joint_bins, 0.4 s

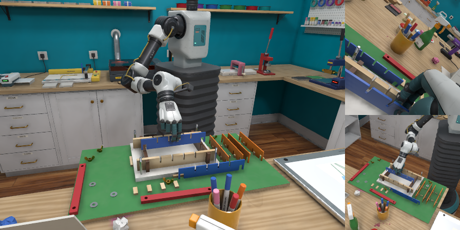R joints -3 39 110 18 -68 35, 447 -428 114, 7 -2 -100, 94 -35 7, 0, tips 15 39 124, 24 52 125, 5 53 125, -10 43 56, -22 42 51. Torso joints 462. Base. Camera 1050 -858 522, -76 52 -39, 56 83 2

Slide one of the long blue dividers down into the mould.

129 123 123 122 133 127 0 128 128 128 128 128 128 128 128 128 128 128 128 128 128 128 128 128 128 128
